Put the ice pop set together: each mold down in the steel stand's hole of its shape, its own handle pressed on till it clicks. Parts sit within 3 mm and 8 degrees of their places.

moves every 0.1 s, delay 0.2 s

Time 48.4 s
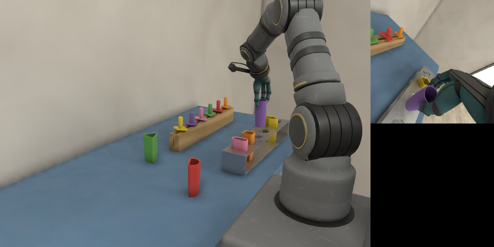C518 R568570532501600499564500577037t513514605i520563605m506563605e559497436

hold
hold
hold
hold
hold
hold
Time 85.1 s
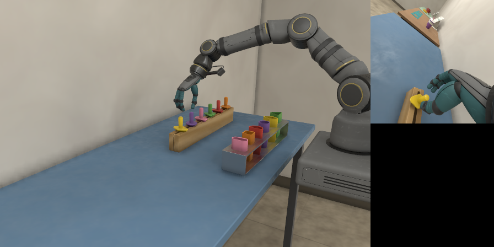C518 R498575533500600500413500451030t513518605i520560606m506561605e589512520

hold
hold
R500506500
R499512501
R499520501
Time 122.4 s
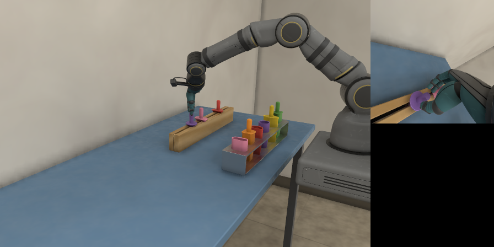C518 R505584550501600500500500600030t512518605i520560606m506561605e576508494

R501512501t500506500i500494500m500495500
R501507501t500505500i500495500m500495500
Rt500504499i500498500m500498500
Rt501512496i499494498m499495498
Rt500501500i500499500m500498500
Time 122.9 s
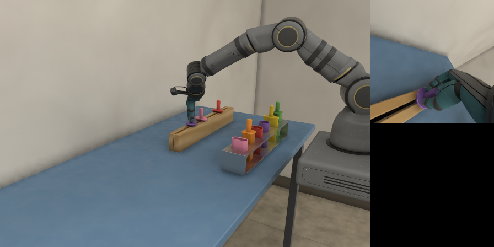C518 R505591550501600500500500600014t513527605i520552606m506553605e574511494

Rt500499500i500499500m500498500
Rt500501500i500499500m500499500
Rt501507498i500497499m500498499
R500493500t501507498
R500481500t500505498
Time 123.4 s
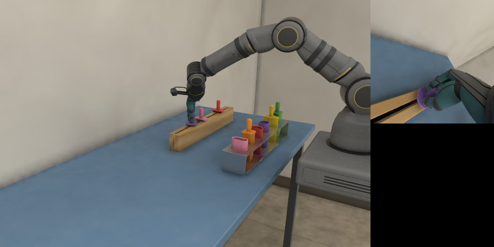C518 R505591550501600500500500600011t513528604i520551605m505552605e573511494

R500466500t500503499
R501455501
R511452499500503500500t500505499
R527457494500509500500i499497499m500497499
R545465490500514500500
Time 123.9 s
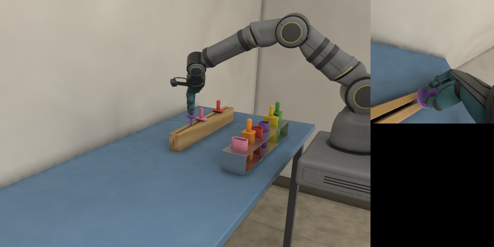C518 R506579550501600500500500600010t513529604i520551605m505552605e577507493

R557472487500518500500
R564478486500520499500t501504499i500498500m500498499
R566481484500522499500
R566484483500522499500t500503499
R567485483500522499500t500502499i499499499m500499499
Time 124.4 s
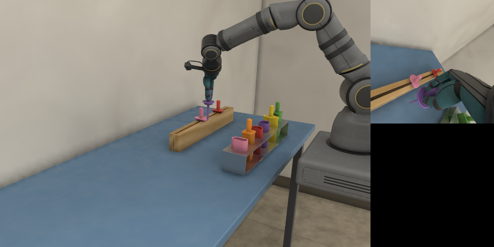C518 R523569545500600500519500598010t513529604i520551605m506552605e587496489

R568487483500522499500m500499500
R569488484500522499500t500502500
R569491484500522499500t500505499i500498500
R569495484500522499500t501509497i500496499m500496498
R561502486499520499500t501508497
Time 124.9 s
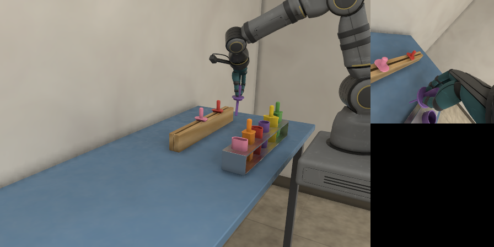C518 R550563539500600501547499588011t513528604i520551605m506552605e605487484

R548510489499517499500t500505499m500497499
R531513493499511499500t500504499i499497499
R516511497t500506498
R507506499500503499500t500505498
Rt500504499i500498500m499498499
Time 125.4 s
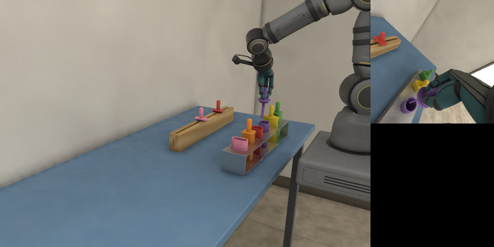C518 R570565534500600500565500576010t513529604i520550605m506552605e619484482

hold
Rt501505499
hold
R499501501499500499500t500503499
R498503501498500499500i499499499m501499499
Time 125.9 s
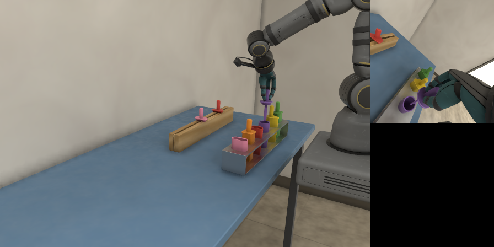C518 R571566533501600500567499574010t513529604i520551606m505552605e619484482

R498510501t500502500m501499500
R499518501t500502500
R500527501t500504499i500498500m500498500
R501532501
R501532501t500503499
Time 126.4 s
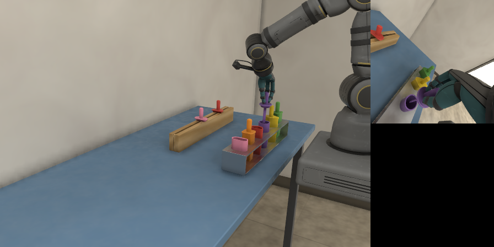C518 R570569534502600499567500574011t513528605i520551605m506552605e617484483

R501528501m500499499
R500522501t500502499i500499499
R500518501
R500515501t500501500
R500514500t500504500
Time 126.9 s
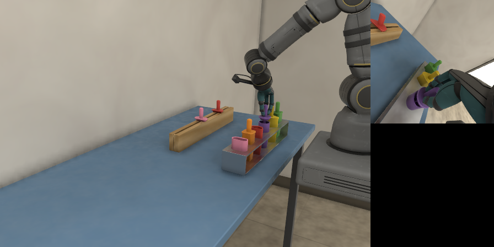C518 R571581534502600499567499574011t513529604i520551605m506552605e609486484

R500513500t501508498i499497499m500497499
R500513500
R500511500t501505498
R500508500t501503499i499498500
R500503501t500503499
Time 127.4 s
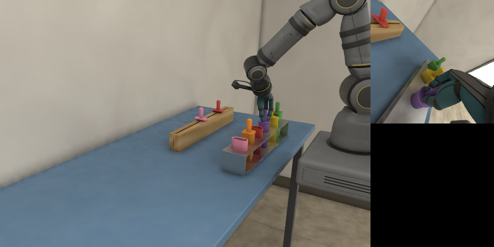C518 R571585534502600499567500574009t513530604i520550605m506552605e607487484

R500498501t500507498i499497499m499496499
R500493501i499496499
R500489501
R500489501t501507498
Ri500497499m500497499
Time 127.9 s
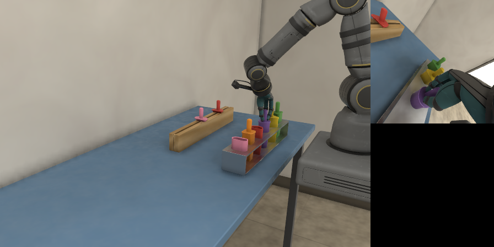C518 R571584534502600499567500575009t513529604i520550605m505551605e607487484

Rt501506498
Rt500505499m500498499
Ri499498499
Rt500504499
Ri500498500
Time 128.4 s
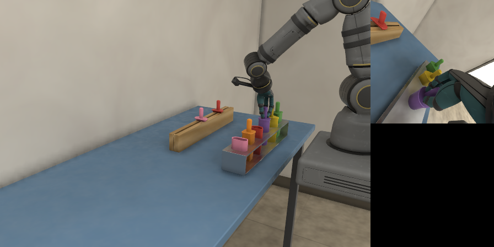C518 R571582534502600499567500574009t513529604i520550605m505551605e609486484

Rt500504499i500498500
Rm500499500
Rt500503499
R500502501t500502500i500499500
R500507501499500499500
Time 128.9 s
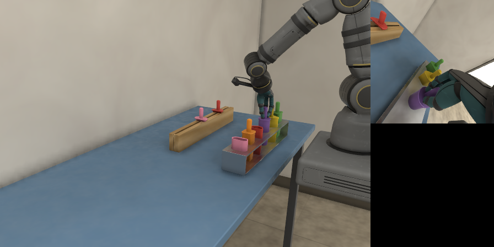C518 R571582534502600499567500574010t513529604i520550605m505552605e609486484

R500509501t500501500m500499500
Rt500501500i500500499m500500499
R500502501t500499500i500501500m500501500
R500497501t500498500i500502500m500502500
R500496501t500498499i500503500m500503500
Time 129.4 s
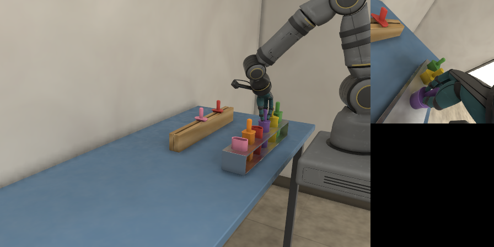C518 R571584534503600498567500574011t512528605i520551605m505553605e607487484

Rt500497499i500503500m500503500
Rt500493500i500507500m500506500
Rm500504500
hold
hold
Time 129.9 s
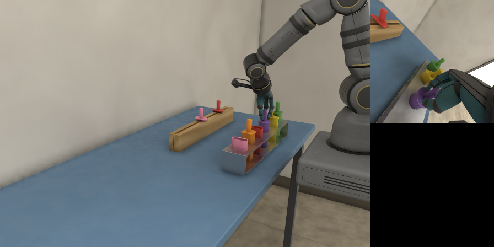C518 R571583534503600498567500574024t512522604i520557605m505558605e607486484

R500486501
R499472503t500498500i500501500m500501500
R494460513500497500500i500502500m500502500
R487459526500495500500
R478470542500491500500
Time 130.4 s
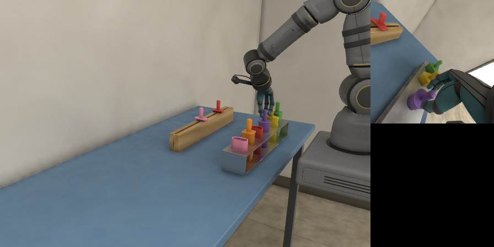C518 R570579534503600498567500575028t512520605i520559605m505559605e609486484

R470483554500489500500
R466494563501488501500
R464500568501487501500
R463504569501487501500
R463506569501487501500
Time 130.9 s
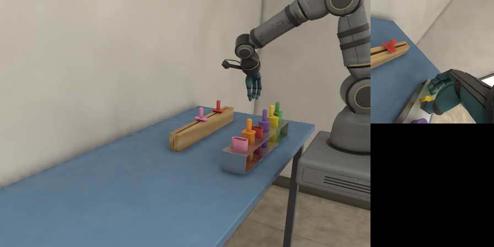C518 R559569554503600498556500583030t512519605i520561605m505561605e602488488

R462506568501487502500
R462506568501487502500
R463507568502487502500
R464509566502487502500
R469513556501489501500
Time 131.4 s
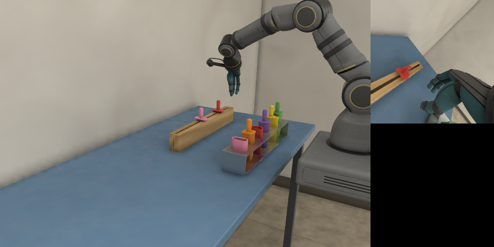C518 R546571578502600498542501591030t512519605i520561605m505561605e590497498

R476515544501491501500
R485513527501494501500
hold
hold
hold
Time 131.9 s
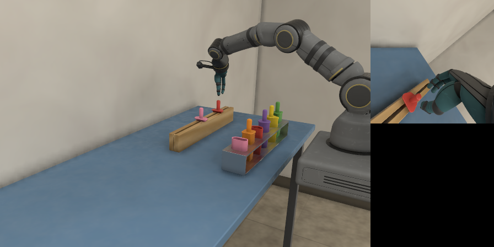C518 R536576597502600500531500595030t512519605i520561605m505561605e582513513

R500500501
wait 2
R500505500
R499512500
R499520500
R499526500
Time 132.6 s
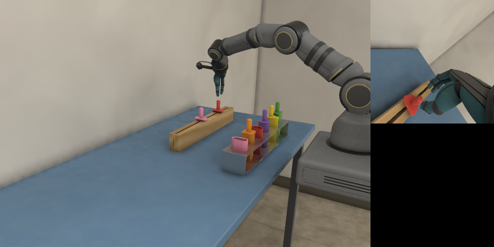C518 R535576598501600500530499595030t512519605i520561605m505561605e581514514

R501529500
R501530500t501504500i500497500m500497500
R501525500t501506500i500494500m500491500
R500519499m500495500
R500512499t500505500i500494500m500495500
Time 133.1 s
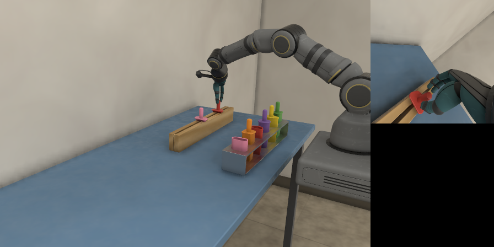C518 R535587597501600500530499595027t512520605i520560605m505560605e579518514

Rt500504500i500494500m500496500
Rt500502499i499498499m500498499
Rt501512496i499494498m500493497
Rt500503499i499498499m500498499
Rt500509498i499495499m500495499
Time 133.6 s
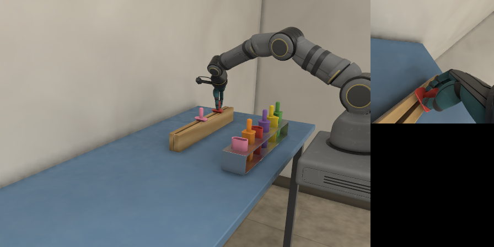C518 R535591597501600500530499595013t513527604i520552605m505552605e578519514

Rt501515495i499491498m500492497
Rt502520492i498489497m500490496
R500492501t501516494i499492497m500492496
R500479502t501513495m499493497
R500463502t500510497i499495498m499495498
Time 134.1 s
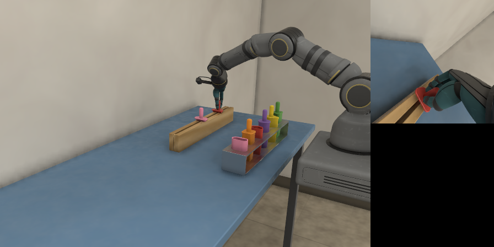C518 R535591597501600500530499595008t513530604i520549605m505550605e578519514

R500451501t500508498i499496499m500496499
R504447490t500506498i499497499
R509451474500499500500t500505498m500497499
R515460456t500504499i500498500m500497499
R520472442t500503499m500498499
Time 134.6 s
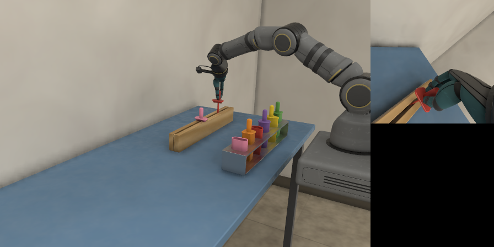C518 R535578597501600500530499595009t513529604i520550605m505551605e581514513

R524482435501499500500t500504499
R525489433t500503499
R524492432i499499499
R522495432t500502499m500499499
R521495432500499499500t500502500
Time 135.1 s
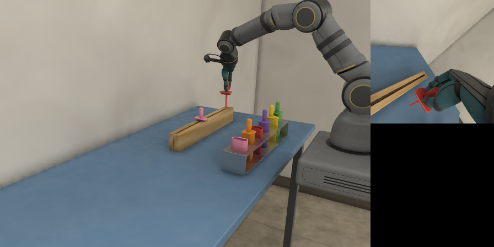C518 R542567577500600502528498596010t513528604i520550606m506551605e591496497

R521495431t501505499m500498499
R522494430t501508498i500496499m499496499
R523495429t501510497m499495498
R524495429500499499500t501508498
R524496430t501507498m500496499
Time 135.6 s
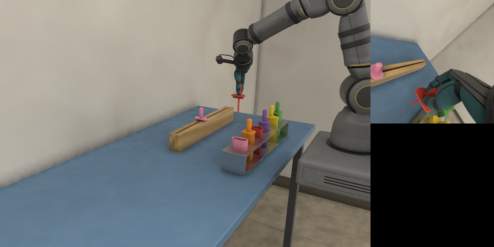C518 R551564550500600503527497596010t513528604i520550605m505551605e608486485

R521500437501499499500t500506498i499497499m500497499
R517507450t500505498
R511511467t500504499i499498499m500498499
R506509483t500503499
Rt500504499
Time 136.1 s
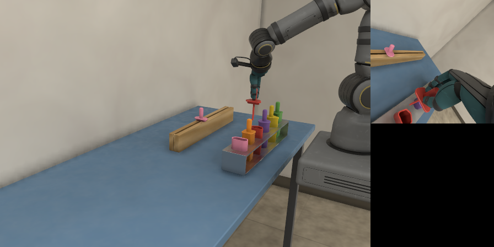C518 R559563524500600504526496597009t513528604i520550605m505550605e625484481

Rt500506498
Rt500507498i500497499m500497499
hold
Rt500507498i499496499
hold
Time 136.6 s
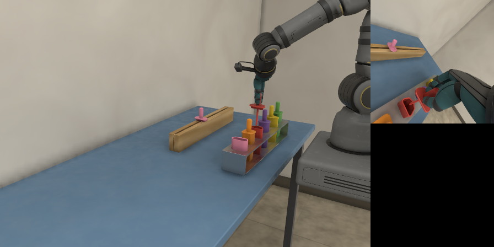C518 R561566519501600504526496596009t513528604i520550605m505550605e626484480

hold
R499500501
hold
Rt501506498i500497499
Rt501506499
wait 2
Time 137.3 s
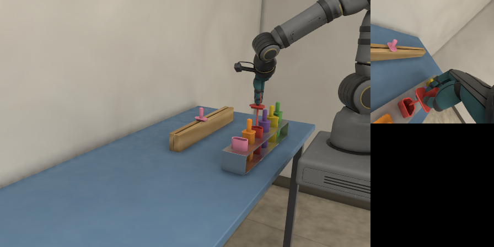C518 R561566519501600504526496596009t513528604i520549605m505550605e625484480

R500502501t500505499
R500505501500501499500t500503499i499498500m500498499
R501512501t500502499i499499500m500499499
R501520501
R501528501t500501500i500499500
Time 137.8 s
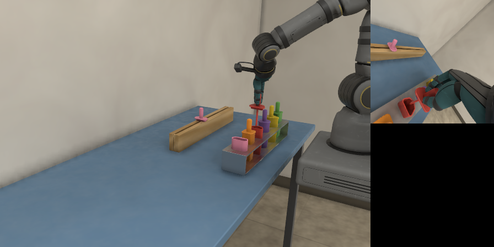C518 R561567519501600504526496596010t513528604i520550605m505550605e624484480

R500532500t500502499m500499500
R500531500t500504499i500498499
R500528500
R500522500
R500518500m500498499
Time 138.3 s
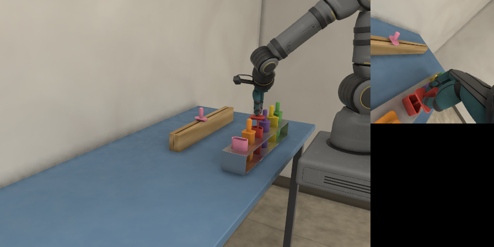C518 R561576519502600504527496596010t513527604i520550605m505551605e619484480

R500515501
R500514501
R500513501t500504499
R500513501
R500511500t500505499i500498500m500498500
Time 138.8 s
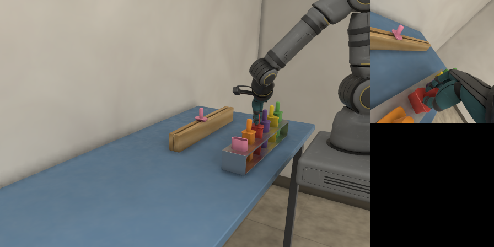C518 R561584519502600504527496596010t513528604i520549605m505550605e612485481

R500509501500500500500t500506499i499497499m500497499
R500504501t501508498i499495499m500495499
R500499501
R500494501i499496499
R500490502t500506499m500496499
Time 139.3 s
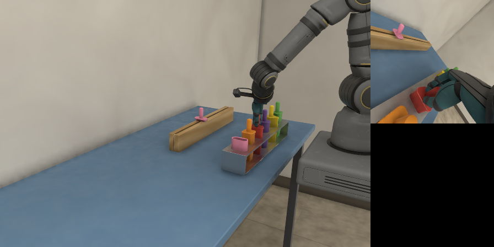C518 R561585519501600504527496596009t513529604i520550605m505551605e612485481

R500490502t500504499i500498499m500498499
Rt500503499i500499499
R500496501t500502499m500499499
hold
Ri500499500
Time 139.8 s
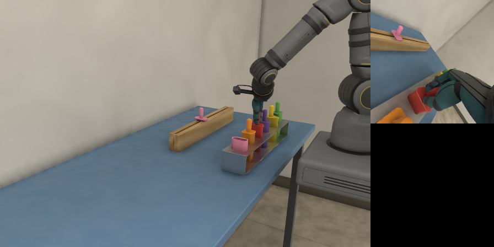C518 R561583519502600504527496596009t513528604i520549605m505551605e614485481

Rt500505499m500498499
Rt500507499i499497500m500497499
R500503501t500507498i499497499
R500508502t500505499
R500510502t500502499i500499499m500498499
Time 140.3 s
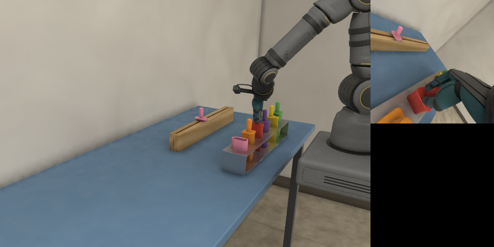C518 R561582519502600504527496596009t513529604i520550605m505551605e614485480

Rt500499500i501500500m500499500
R500502501500500501500t500499500i500501500m500501500
R500497500t500498500i500502500m500502500
R500496500t500498500i500503500m500503500
Rt500497500i500504500m500503500
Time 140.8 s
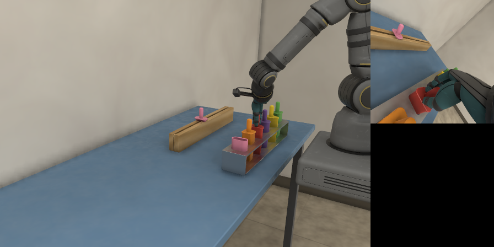C518 R561585520502600504527495596011t513527604i521550605m505551605e612485481

Rt500494500i500508500m500506500
Rt500494500
hold
hold
R500487501
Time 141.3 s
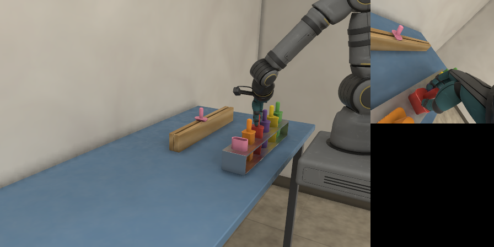C518 R561584519501600504527496596023t513522604i520558605m505557605e613485481

R498475502t500498500i500501500m500502500
R492466508500499500500
R484465516499497500500
R472474529499496500500
R462484540499494500500
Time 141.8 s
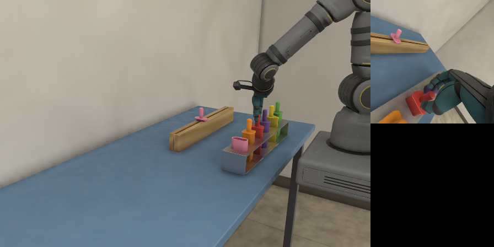C518 R560578520501600504527496596029t513519604i520560605m505560605e617484480

R456494548499494500500
R453498552499493500500
R452501553499493500500
R451503553499492500500
R452505552499492501500
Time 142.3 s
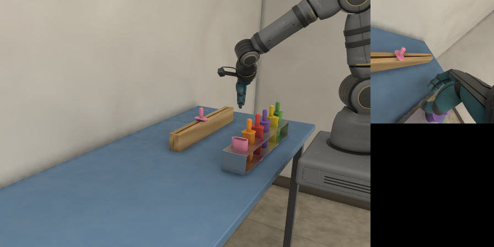C518 R545571536501600502519498598030t513519604i520560605m505561605e604487484

R452506551499492501500
R453507550499493501500
R453509548500493501500
R459511542500494501500
R468512533500495501500
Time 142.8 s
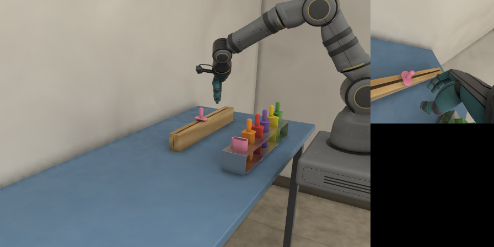C518 R528573553501600500510500599030t513519604i520560605m505561605e590495491

R480510521
R490506511500498501500
hold
hold
hold
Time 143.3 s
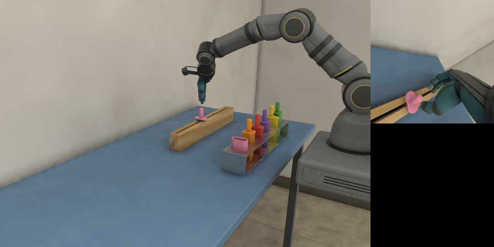C518 R516577566501600500504500600030t513519604i520560605m505561605e580505499

hold
R500505500
R499511500
R500519500
R500525500
R500528500
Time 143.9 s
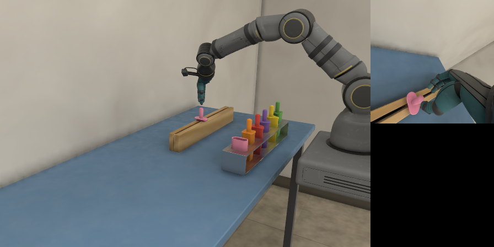C518 R515578566501600500504500600030t513518604i520560605m505561605e580506499

R500528500t500503500i500498500m500497500
R500524500t500505500i500492500m500495500
R500518500i500495500m500495500
R501512500t500504500i500495500m500495500e499504504
Rt500504500i500496500m500495500
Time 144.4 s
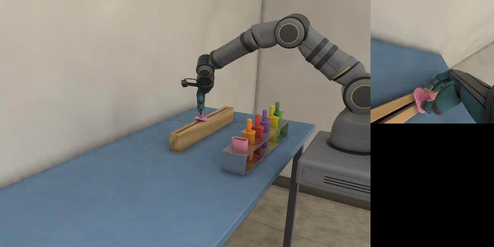C518 R515588566501600500504500600025t513521604i520558605m505558605e577509499

R500503501m500495500
Rt500503500
Ri499498499m500498499
Rt501509498i499495499m500495498
Rt501513496i499493498m500493497
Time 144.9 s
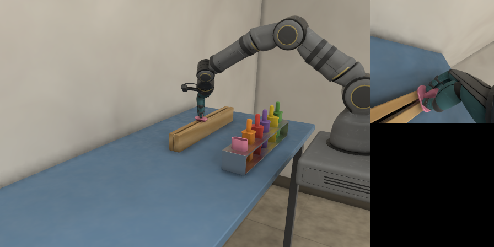C518 R515591566501600500504500600013t513526604i520551605m505551606e577510501

Rt501509497i499496499m500495498
Rt500508498i499496499
R501499500t500506498
Rt500505498i500497499m500497499
hold
